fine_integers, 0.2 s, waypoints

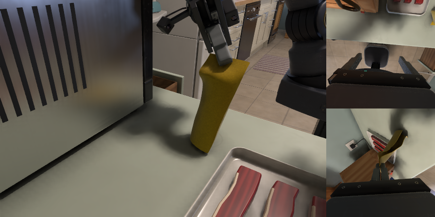R 550 -275 1016, 65 60 -47, -63 7 -77, 3. L 444 -45 1054, 0 0 -100, 0 -100 0, 110. Camera 902 -153 1130, -72 -48 -49, -57 82 2
54951,-27458,101620,-16280,12694,-1947,305,44366,-4502,105443,-31397,-13,29,11000

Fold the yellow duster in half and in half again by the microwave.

54095,-26373,100914,-16294,12687,-1927,491,44356,-4505,105412,-31408,-13,9,11000
